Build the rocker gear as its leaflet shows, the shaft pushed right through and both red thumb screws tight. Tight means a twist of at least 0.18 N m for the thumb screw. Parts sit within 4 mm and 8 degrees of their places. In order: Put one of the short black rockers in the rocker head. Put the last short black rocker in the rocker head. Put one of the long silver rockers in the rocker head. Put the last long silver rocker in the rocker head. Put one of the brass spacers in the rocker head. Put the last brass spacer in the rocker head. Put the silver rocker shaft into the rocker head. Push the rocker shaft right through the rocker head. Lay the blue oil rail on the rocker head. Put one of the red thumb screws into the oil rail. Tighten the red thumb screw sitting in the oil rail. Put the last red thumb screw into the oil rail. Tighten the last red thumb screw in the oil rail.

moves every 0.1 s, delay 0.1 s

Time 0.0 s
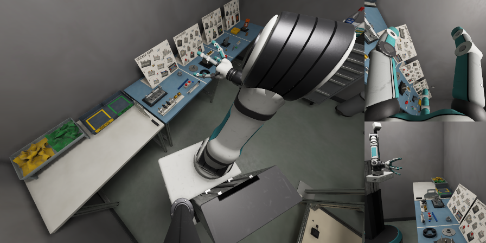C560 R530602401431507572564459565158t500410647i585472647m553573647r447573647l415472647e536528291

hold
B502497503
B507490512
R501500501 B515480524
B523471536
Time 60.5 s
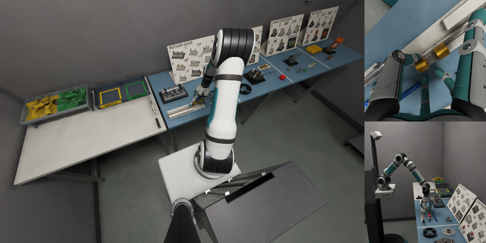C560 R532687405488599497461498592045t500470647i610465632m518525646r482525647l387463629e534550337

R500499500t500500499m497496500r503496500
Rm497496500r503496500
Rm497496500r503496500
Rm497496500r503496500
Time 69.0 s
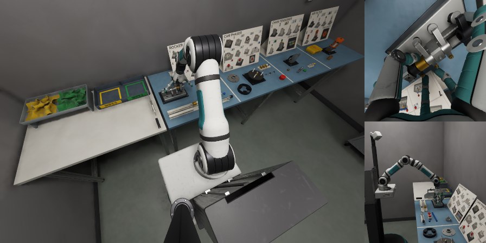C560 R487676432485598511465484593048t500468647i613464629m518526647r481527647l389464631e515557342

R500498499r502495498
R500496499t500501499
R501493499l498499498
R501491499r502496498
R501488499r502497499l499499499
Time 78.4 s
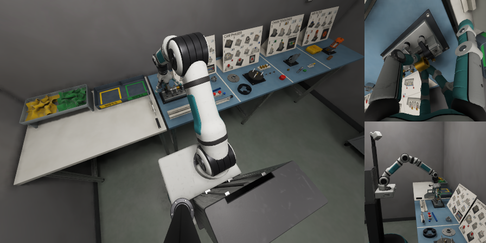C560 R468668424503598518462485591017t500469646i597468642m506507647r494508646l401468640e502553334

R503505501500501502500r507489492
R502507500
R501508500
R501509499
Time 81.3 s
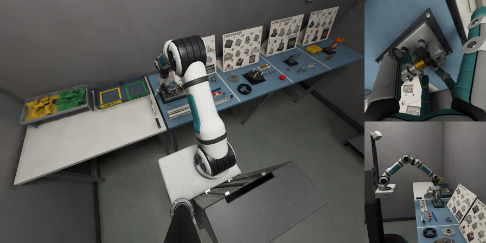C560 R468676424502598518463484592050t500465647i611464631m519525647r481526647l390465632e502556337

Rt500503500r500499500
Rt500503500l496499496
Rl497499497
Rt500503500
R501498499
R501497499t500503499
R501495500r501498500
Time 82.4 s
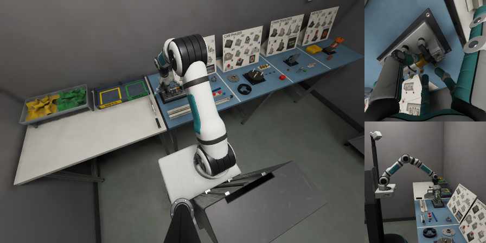C560 R468673424502598518463484592045t500470646i613463629m518525647r482524647l389464631e502554335

R501484499
R501487499
R501491500
R501494500
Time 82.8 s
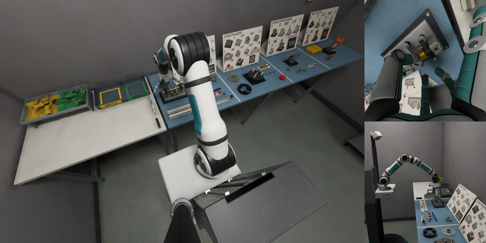C560 R469667424502598518463484592046t500469646i613463629m518525647r482524647l389464631e503552333

hold
hold
hold
Rt500497501i499500501m502502501r498503501l499499499
Rt500483505i492503506m510514504r490514504l505501504
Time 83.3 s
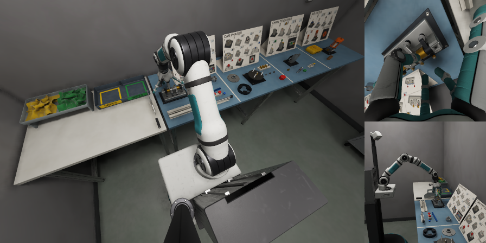C560 R469666424502598518463484592046t500469646i613463629m518525647r482525647l389464631e504551333

Rt500462505i483506513m522531505r478531505l515505511
Rt500452500i477508515m529540500r471541500l522507514
Rt500460495i480506511m525534495r475535495l520507511
Rt500477495
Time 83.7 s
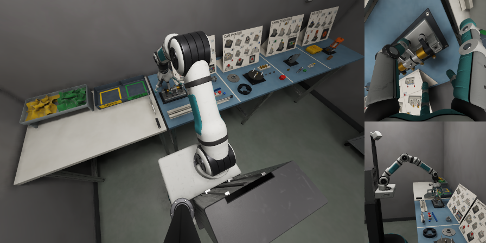C560 R469666424502598518463484592131t500425651i594470642m543559652r457559651l406469643e504551333

hold
Rt500497499r498503499
hold
R502499499500501501500t500507500i497501501m499499500r501498500l503501501
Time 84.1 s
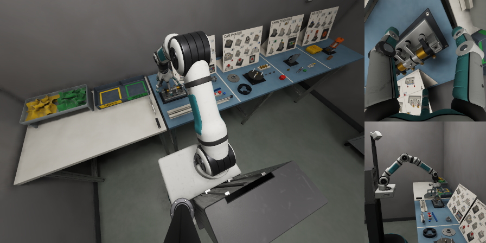C560 R469666424502598518463484592158t500410647i586472646m553572647r447573647l414472646e504551333

R507499498501503501500t500511500i494502501m497496500r504495500l506502501
R514499497502506502500t500511500i491503500m495493500r505493500l509503500
R524498496503510504500t500509500i490504500m494492500r506492500l510503500
R532499494503513505500t500506500i490503500m494491500r506492500l510503500
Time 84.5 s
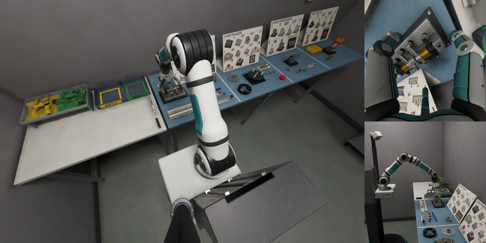C560 R472666423501598519470482594146t500422647i578475647m548567647r452567647l422475647e505550332

R537498493504515506500t500505500i490503500m494491500r506491500l510503500
R539498492504516507500t500504500i490503500m493491500r506491500l510503500
R539499492504516507500t500504500i490504500m493491500r506491500l510503500
R539499493504516507500t500506500i489504500m493491500r506491500l510503500
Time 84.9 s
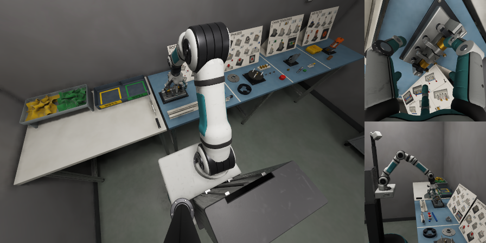C560 R488665421496597525494475596123t500429647i565479647m541556647r459556647l434479647e513544327

R539499492504516507500t500507500i489504500m493491500r507491500l510503500
R539498492504516508500t500508500i489503500m493491500r507491500l510503500
R539498493503516508500t500508500i489503500m493491500r507491500l511504500
R539499493503516508500t500508500i489503500m493491500r507491500l511504500
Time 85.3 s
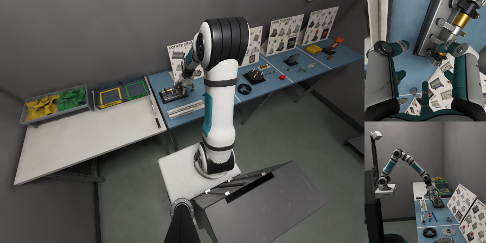C560 R504665418492594532520470593100t500437647i553483647m532545647r467545647l446482647e520539322

R539499492503516508500t500508500i489504500m493491500r507491500l511504500
R539499492503516508500t500509500i489504500m493490500r507491500l511504500
R539499492503515509500t500510500i495502500m497495500r503495500l507502500
R539499492503515509500t500510500i495502500m497495500r503495500l506502500
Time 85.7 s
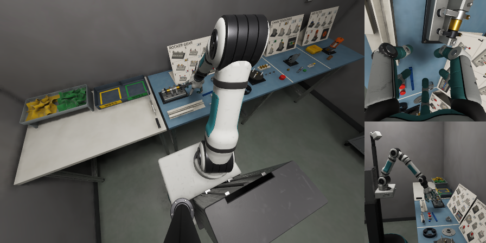C560 R520665415489592538545470584075t500448647i540487647m524534647r475534647l459487647e527537318

R539500492502515509500t500511500i496501500r503496500l505501500
R538503492502515510500t500506500
R538505492502515510500t500506500
R539507492502515510500t500504498i495502498m497496498r503496498l505502498
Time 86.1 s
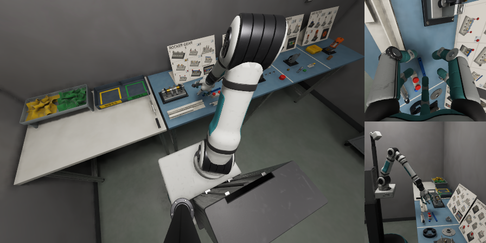C560 R538666412485588545569477569061t500460647i535488647m522531647r478530647l465488647e536536316

R538508492502514511500t500503500i500500499m500499500r500500499l500500499
R538509492502514511500t500501500i501500500r499501500l499500500
R538508493502514511500
R538508493501514511500m500501500
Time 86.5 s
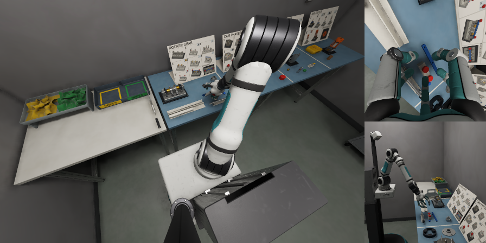C560 R553669410481584551583486554058t500463647i535489646m522529647r479530646l466489646e542537317

R538508492501514512500
R538509492501514512500
R538509492501514512500
R538508492501513512500
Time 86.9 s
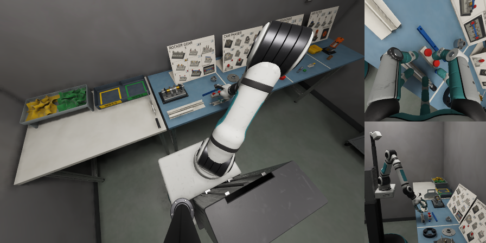C560 R569673407477580556594502535058t500463647i535489646m522530647r478530647l465489647e552541319

R537507493501513512500
R533507493500511511500
R524506494500508508500
R514503496500505504500
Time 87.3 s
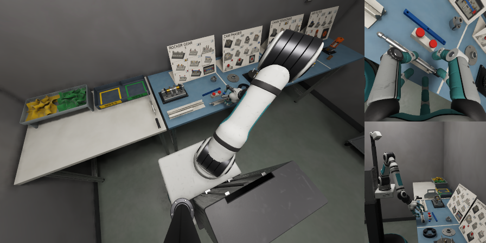C560 R584676404474575561596518519058t500463647i535489646m522530647r478530647l465489647e562546320

R506501498500503502500
hold
hold
hold
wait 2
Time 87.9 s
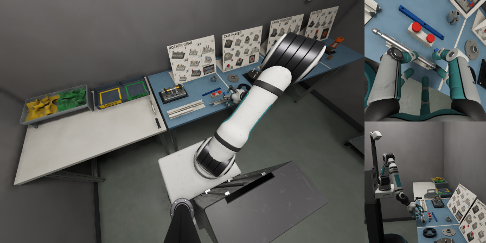C560 R586677404474574562596521515058t500463647i535489646m522530647r478530647l465489647e565547321

R498499500
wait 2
R499499499
R498502501
R498505503
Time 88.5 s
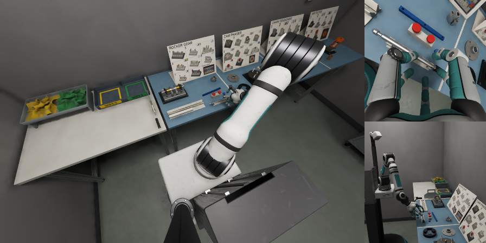C560 R586677404474574562597521515058t500463647i535489646m522530647r478530647l465489647e565547321

R497511507
R496515510500500499500
R495517510
R496514509
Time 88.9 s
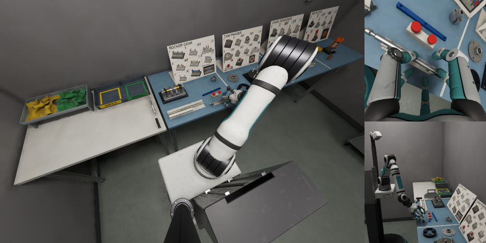C560 R585683408474575561597521515058t500463647i535489646m522530647r478530647l465489647e566550324

R497510506
R497506503
hold
R499501501
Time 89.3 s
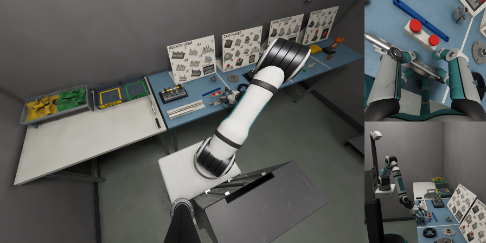C560 R583687410474575561597520515058t500463647i535489646m522530647r478530646l465489646e567554328

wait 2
Rt500504500i497501500m498497500r501498500l502501500
Rt500505500i496501500m497496500r502496500l504501500
Rt500505500i495501500m497496500
Rt500505500i495501500m497496500r502497501l504501501
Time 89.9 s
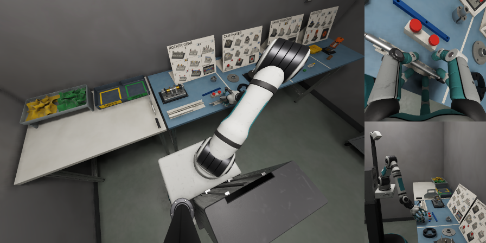C560 R584687410475575561597520515054t500466647i533489646m520528647r479529646l467489646e567554328

Rt500505500i495501500m497496500r502497501l503501501
Rt500505500i495502500m497496500r503497501l504502500
R498500501t500506500i495502500m497496500r503496500l505502500
Rt500505500i495502500m497496500r503496500l505502500
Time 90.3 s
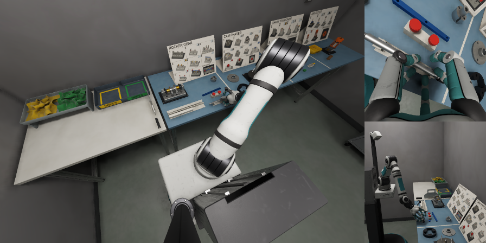C560 R583687411475575561597520515043t500472647i527491647m517523647r481525647l471490647e567554329

Rt500506500i495502500m497496500r503496500l505502500
Rt500506500i495502500m497495500r503496500l505502500
Rt500506500i495502500m496495500r503496500l506502500
Rt500507499i495502500m496495499r503495500l501500499
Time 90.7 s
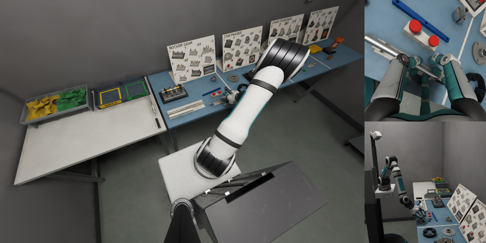C560 R583687411474575561597521515032t500478647i522493647m514519647r485521647l476492647e567554328

Rt500508499i495502500m495495499r500500499
Rt500508498i495502500m495495499
Rt500509499i494501500m495495500
Rt500509498i494501499m495495499
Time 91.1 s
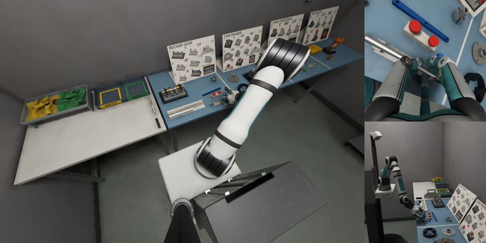C560 R583687411474575562597521515025t500482648i516495647m511514647r484520647l476493647e567554328

Rt500509498i494502500m495495499r501500500
Rt500510498i495502500m494494499l501499500
Rt500510498i495502500m494494499
Rt500510497i493503501m493493500
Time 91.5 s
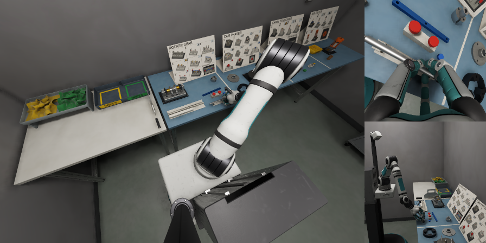C560 R583687411474574562597521515020t500487650i510496648m509510649r484521647l475493647e567554328

Rt500512493i487504496m490488495r506493496l510502496
Rt500524484i475508479m482477478r516479486l525507486
Rt500533474i464512461m475467460r524469473l538510473
Rt500535472i463513458m474465455r525468470l540510469
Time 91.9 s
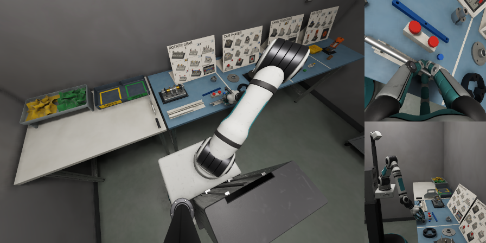C560 R583687411474574562597521515014t500489649i505498647m506508649r484517645l477495646e567554328

Ri465511462m475466457
Ri466510464m475466459r525472472l538507471
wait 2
R501497497
R500494498
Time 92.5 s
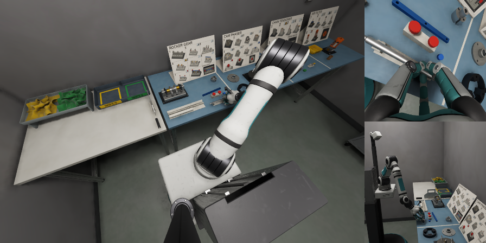C560 R583687411474574562597521515011t500491647i504499645m506508648r484514644l478497645e567554328

R498486500i466510464
R494479504501499500500t500528480i471509473m478470468r522478480l532505478
R484474512t500527480i472508473r522479480
R475473520500499501500t500526482i473508476m480472471r521480482l530504481
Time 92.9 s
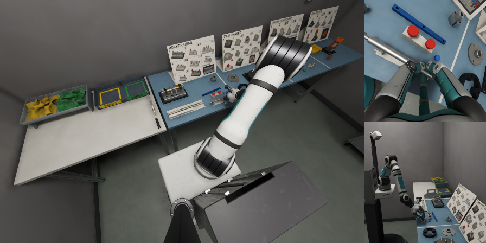C560 R582681412474574562597521516011t500491647i504500645m506509648r483514644l478497645e562550326

R468479527499499501500t500528479i470509471m478469466r523477479l534505477
R464488531499498501500t500531476i467510467m476466462r525475475l537506473
R462495534t500532474i466510464m475465459r526474473l538506471
R461498535500499501500
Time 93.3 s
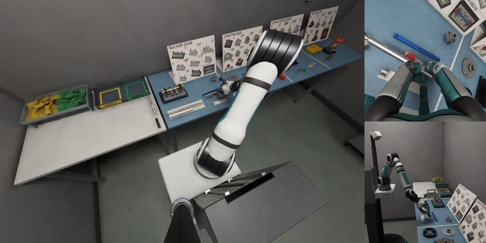C560 R570674423472575560596522517011t500491647i504500645m506509648r483514644l478497645e556548328

R461498535500499501500
R461498534500498501500
R462501530
R463502527501499501500
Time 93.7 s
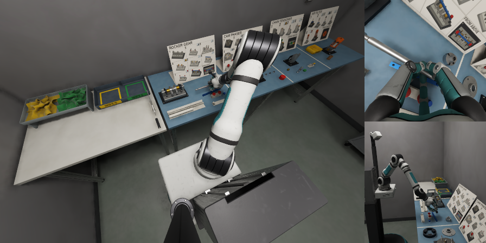C560 R553674438470575559595523519011t500492647i504500645m506508648r483514644l478498645e549552336

R466504522500499501500
R470505518500499501500
R478504512
R486503506
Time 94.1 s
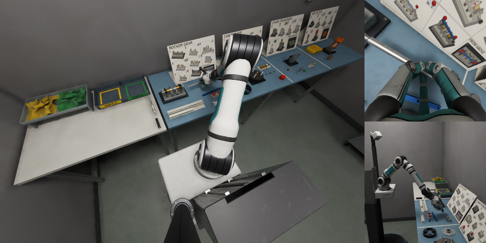C560 R538676448469575559595524521011t500492647i504500645m506508648r483514644l478498645e543557342

R494500502
hold
hold
hold
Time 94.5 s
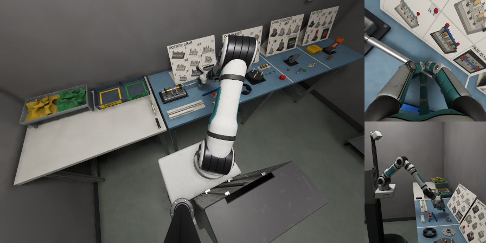C560 R534677451468574559595524521011t500492647i504500645m506508648r483514644l478498645e541558343

hold
hold
hold
R501499498
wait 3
R498498498
R497497498500500501500
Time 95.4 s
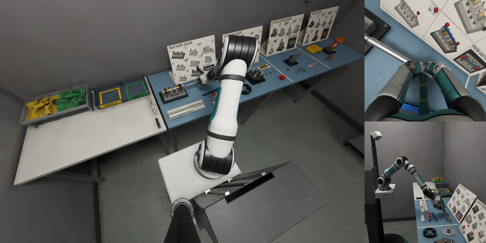C560 R534678450468574559595524521011t500492647i504500645m506508648r483514644l478498645e541558343

R496497497500501501500
R495497495499502501500
R493497495499502501500
R493497496
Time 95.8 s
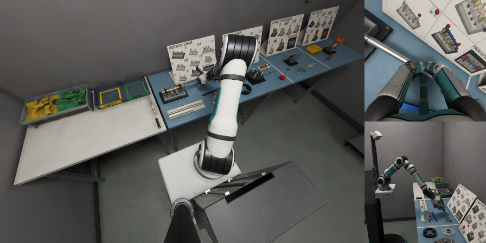C560 R533677449468574559595525519011t500492647i504500645m506508648r483514644l478498645e540557343

R493499496
R492499495
R489498494
R487498494
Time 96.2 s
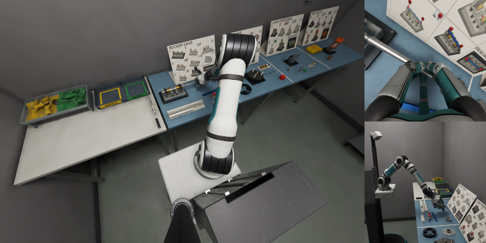C560 R530677448469575559595526518011t500492647i504500645m506509648r483514644l478497645e539556342

R486498493
R485499492
R485499492
R486499492
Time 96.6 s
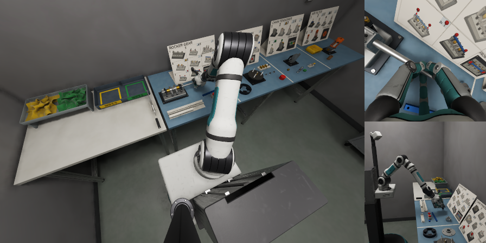C560 R524677446469574559595526518011t500492647i504500645m506509648r483514644l478498645e536554341

R485498493
R485498492
R485498492
R485499493
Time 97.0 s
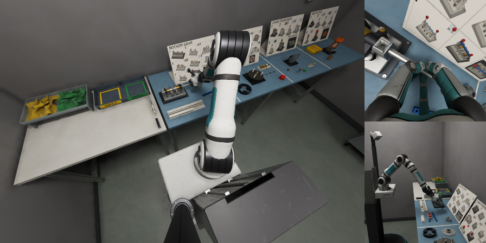C560 R516677442469574559595526518011t500492647i504500645m506509648r483514644l478498645e532552339

R485499493
R485499492
R486499492
R488499493
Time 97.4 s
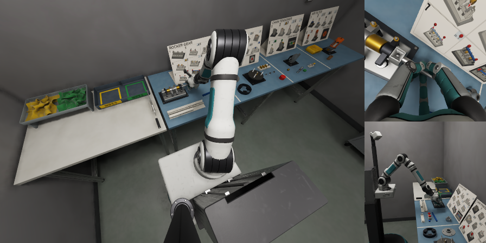C560 R511677440469575559595526518011t500492647i504500645m506509648r483514644l478498645e529551338

R490499495
R494499496
hold
hold
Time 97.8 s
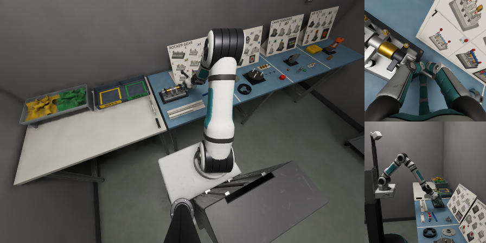C560 R506677438469574559595526518011t500492647i504500645m506509648r483514644l478498645e527551337

hold
Rt500528478i470509470m478469465r523475477l535506475
Rt500510490i489503487m489484483r514487489l521503488
Rt500489498i513495500m505506496r503502500l502497499
Rt500486499i522492502m510514499r498508502l495495501
